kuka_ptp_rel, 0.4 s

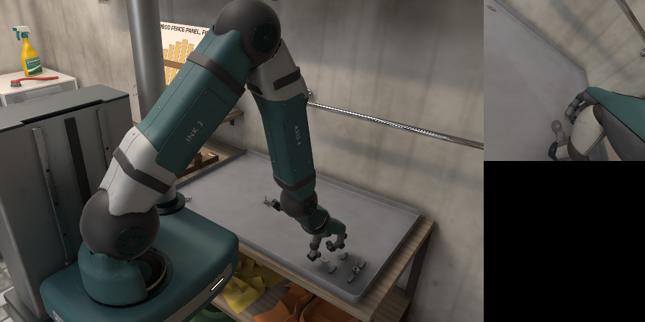R joints -71 35 131 -23 0, 198 441 18, 0 0 -100, 33 94 0, 20, tips 17 22 106, 17 72 108, 6 44 74. Torso joints 618. Base. Camera 503 -247 650, -57 68 -46, 77 64 0

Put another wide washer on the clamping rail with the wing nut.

PTP_REL {A1 -0.06, A2 2.71, A3 -0.65, A4 -1.98, A5 0.04}
GRIP(20.9)
